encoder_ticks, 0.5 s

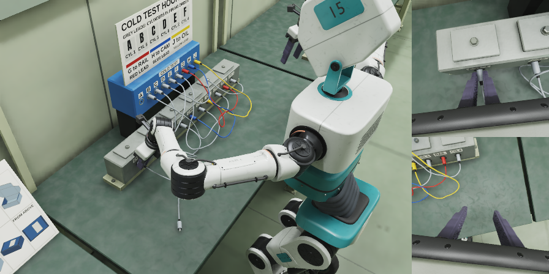R joints 119 74 -90 120 98 -103 59, 402 -348 260, 25 -6 -97, -23 -97 0, 64. L joints 108 64 -120 102 -104 57 -131, 555 375 78, 42 5 -91, 11 -99 0, 13. Torso joints 306. Base. Camera -231 967 1103, 47 -57 -68, -76 -65 1
3403,2889,1026,3408,3167,878,2721,64,3278,2779,685,3206,861,2701,559,13,306,0,0,2048

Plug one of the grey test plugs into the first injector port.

3403,2889,1025,3408,3167,878,2721,65,3278,2783,685,3211,859,2703,560,27,306,0,0,2048
